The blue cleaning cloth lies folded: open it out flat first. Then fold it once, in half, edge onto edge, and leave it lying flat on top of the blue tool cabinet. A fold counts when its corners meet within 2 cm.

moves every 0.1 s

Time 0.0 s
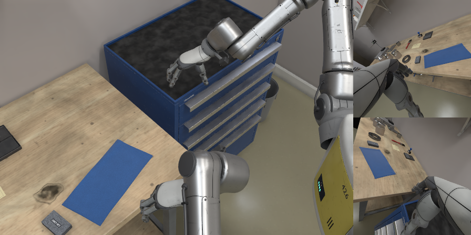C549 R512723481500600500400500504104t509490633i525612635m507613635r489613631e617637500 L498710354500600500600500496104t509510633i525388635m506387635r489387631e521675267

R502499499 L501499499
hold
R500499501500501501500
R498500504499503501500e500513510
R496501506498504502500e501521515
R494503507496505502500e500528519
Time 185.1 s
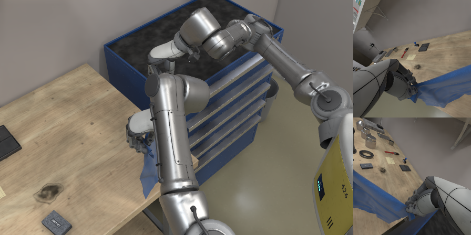C549 R489696453499600495402500518000t517542636i526553635m507554637r489551632e568690508 L480699397500600503600500503000t518455634i525441635m506442636r489447631e514666311

R500502498t502516494 L500509498t501490496e498511498
R501502498t502516495 L501508499501500501500t501490496e498511500
R501501499t502517495 L501507499t501490497
R501500499t502517495 L501504499501500500500t501490497
Rt502516494 Lt501490497
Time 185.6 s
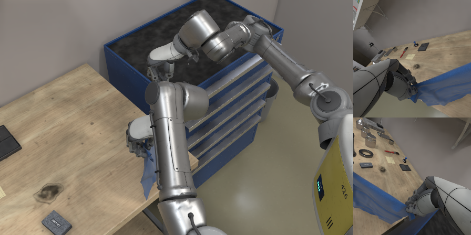C549 R489697453499600496402500518000t517542636i526553635m507554637r489551632e567691507 L479703397500600505600500503000t518455634i525441635m506442636r489447631e514670310

Rt502516494 Lt501490496
R502499499t502516495 Lt501490496
Rt502517495 Lt501490496
Rt502517495 Lt501490496
Rt502516494 Lt501490497
Rt502516494 Lt501490497
Rt502516495 Lt501490497
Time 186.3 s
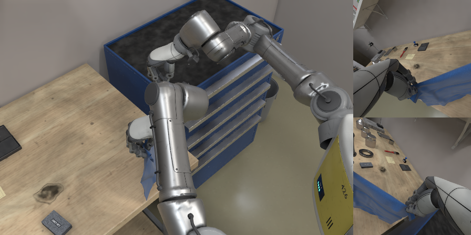C549 R489697453499600496402500518000t517542636i526553635m507554637r489551632e567691508 L479703397500600505600500503000t518455634i525441635m506442636r489447631e514670309

Rt502517495 Lt501490496
Rt502517495 Lt501490496
Rt502516494 Lt501490496
Rt502516494 Lt501490496
Rt502516495 Lt501490496
Rt502517495 Lt501490497
Rt502517495 Lt501490497
Rt502516494 Lt501490497
Rt502516494 Lt501490496
Rt502516495 Lt501490496
Rt502517495 Lt501490496
Rt502517495 Lt501490496
Rt502516494 Lt501490497
Rt502516494 Lt501490497
Rt502516495 Lt501490497
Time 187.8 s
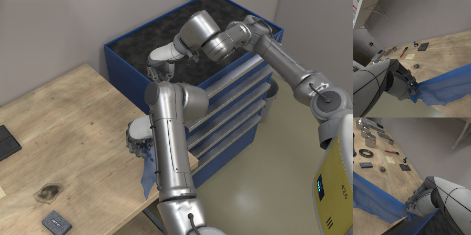C549 R489697453499600496402500518000t517542635i526553635m507554637r489551632e567691508 L479703397500600505600500503000t518455634i525441635m506442636r489447631e514670309

Rt502517495 Lt501490496
Rt502517495 Lt501490496
Rt502516494 Lt501490496
Rt502516494 Lt501490496
Rt502516495 Lt501490496
Rt502517495 Lt501490497
Rt502517495 Lt501490497
Rt502516494 Lt501490497
Rt502516494 Lt501490496
Rt502516495 Lt501490496
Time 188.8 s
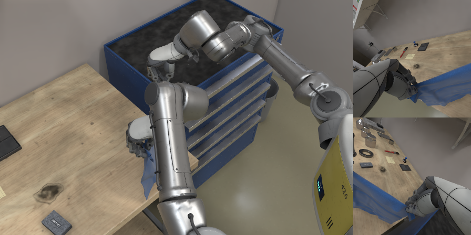C549 R489697453499600496402500518000t517542636i526553635m507554637r489551632e567691508 L479703397500600505600500503000t518455634i525441635m506442636r489447631e514670309

Rt502517495 Lt501490496
Rt502517495 Lt501490496
Rt502516494 Lt501490496
Rt502516494 Lt501490497
Rt502516495 Lt501490497
Rt502517495 Lt501490497
Rt502517495 Lt501490496
Rt502516494 Lt501490496
Rt502516494 Lt501490496
Rt502516495 Lt501490496
Rt502517495 Lt501490497
Rt502517495 Lt501490497
Rt502516494 Lt501490497
Rt502516494 Lt501490496
Rt502516495 Lt501490496
Rt502517495 Lt501490496
Rt502517495 Lt501490496
Rt502516494 Lt501490496
Rt502516494 Lt501490497
Rt502516494 Lt501490497
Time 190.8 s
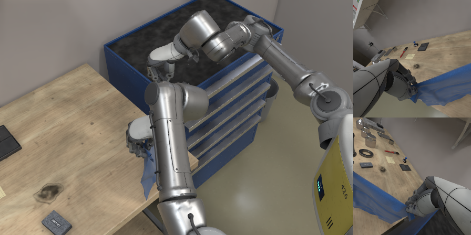C549 R489697453499600496402500518000t517542635i526553635m507553636r489551632e567691508 L479703397500600505600500503000t518455634i525441635m506442636r489447631e514670309

Rt502517495 Lt501490497
Rt502517495 Lt501490496
Rt502517495 Lt501490496
Rt502516494 Lt501490496
Rt502516494 Lt501490496
Rt502516494 Lt501490497
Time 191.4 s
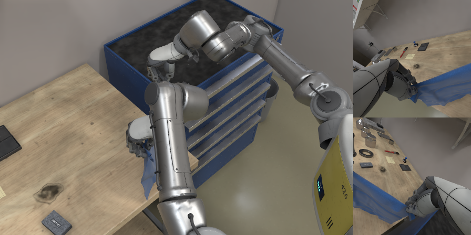C549 R489697453499600496402500518000t517542635i526553635m507553636r489551632e567691508 L479703397500600505600500503000t518455634i525441635m506442635r489447631e514670309

Rt502517495 Lt501490497
Rt502517495 Lt501490497
Rt502517495 Lt501490496
Rt502517494 Lt501490496
Rt502516494 Lt501490496
Rt502516494 Lt501490496
Rt502517495 Lt501490496
Rt502517495 Lt501490497
Rt502517495 Lt501490497
Rt502516494 Lt501490497
Rt502516494 Lt501490496
Rt502516494 Lt501490496
